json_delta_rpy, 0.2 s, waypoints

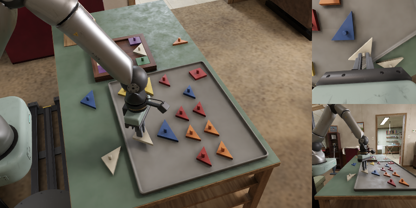R 497 -71 52, 0 0 -100, -57 -82 0, 11. Base. Camera 395 -687 800, 18 68 -71, 95 -29 -5

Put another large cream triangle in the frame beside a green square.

{"arm": {"position": {"x": 0.5, "y": 12.0, "z": 23.0}, "rotation": {"roll": 0.0, "pitch": 0.0, "yaw": 0.5}, "grip": 0.00}}
